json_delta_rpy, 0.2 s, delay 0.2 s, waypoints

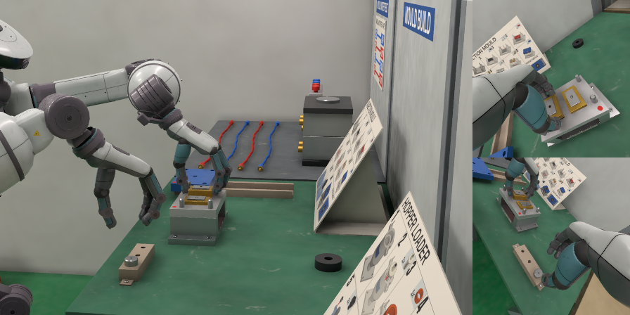R 542 -505 930, 1 1 -100, 96 26 1, 49, tips 21 23 153, 34 92 154, 9 92 155. L 710 -231 904, 2 0 -100, -97 25 -2, 54, tips 21 -20 153, 34 -95 154, 9 -95 154. Camera 598 -1798 1381, 12 96 -25, 99 -13 -1

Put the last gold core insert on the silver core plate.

{"right": {"position": {"x": 0.0, "y": 0.0, "z": 0.1}, "rotation": {"roll": -0.2, "pitch": 0.1, "yaw": 0.5}, "thumb": {"thumb_x": -0.2, "thumb_y": 0.1, "thumb_z": 0.0}, "index": {"index_x": 0.0, "index_y": -0.2, "index_z": 0.0}, "middle": {"middle_x": 0.0, "middle_y": 0.3, "middle_z": -0.8}}, "left": {"position": {"x": -2.1, "y": -1.1, "z": -2.0}, "rotation": {"roll": 0.0, "pitch": -0.1, "yaw": -0.5}, "grip": 0.34, "thumb": {"thumb_x": 2.0, "thumb_y": -27.7, "thumb_z": -5.9}, "index": {"index_x": -1.3, "index_y": 14.2, "index_z": -2.3}, "middle": {"middle_x": -0.6, "middle_y": 13.3, "middle_z": -3.4}}}
